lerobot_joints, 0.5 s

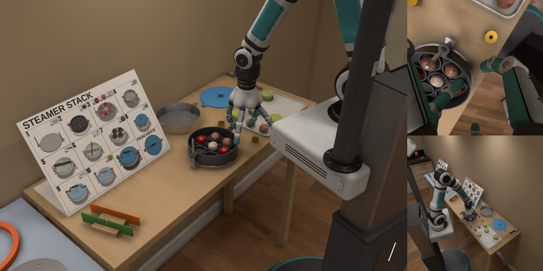R joints -23 14 140 1 26 -144, 373 134 977, 0 1 -100, -97 25 0, 158, tips 0 -119 127, 25 -8 147, 67 93 131, -67 93 131, -25 -8 147. Torso joints 774. Base. Camera -522 874 1763, 68 -44 -58, -55 -83 -2
{"j1.pos": -22.7, "j2.pos": 14.0, "j3.pos": 139.6, "j4.pos": 1.1, "j5.pos": 26.1, "j6.pos": -143.6, "grip.pos": 100, "thumb_x.pos": 0.0, "thumb_y.pos": -118.5, "thumb_z.pos": 126.8, "index_x.pos": 24.7, "index_y.pos": -8.0, "index_z.pos": 146.7, "middle_x.pos": 67.3, "middle_y.pos": 92.8, "middle_z.pos": 131.0, "ring_x.pos": -67.4, "ring_y.pos": 92.8, "ring_z.pos": 131.0, "little_x.pos": -25.2, "little_y.pos": -8.0, "little_z.pos": 146.7, "t1.pos": 773.9, "forward.pos": 0.0, "left.pos": 0.0, "turn_left.pos": 0.0}

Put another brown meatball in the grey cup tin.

{"j1.pos": -8.9, "j2.pos": 13.3, "j3.pos": 140.2, "j4.pos": -0.3, "j5.pos": 26.2, "j6.pos": -134.7, "grip.pos": 100, "thumb_x.pos": 0.0, "thumb_y.pos": -118.5, "thumb_z.pos": 127.4, "index_x.pos": 24.9, "index_y.pos": -7.9, "index_z.pos": 146.7, "middle_x.pos": 68.6, "middle_y.pos": 94.3, "middle_z.pos": 129.3, "ring_x.pos": -68.9, "ring_y.pos": 94.0, "ring_z.pos": 129.5, "little_x.pos": -25.4, "little_y.pos": -7.8, "little_z.pos": 146.8, "t1.pos": 773.9, "forward.pos": -0.1, "left.pos": 0.2, "turn_left.pos": 0.0}
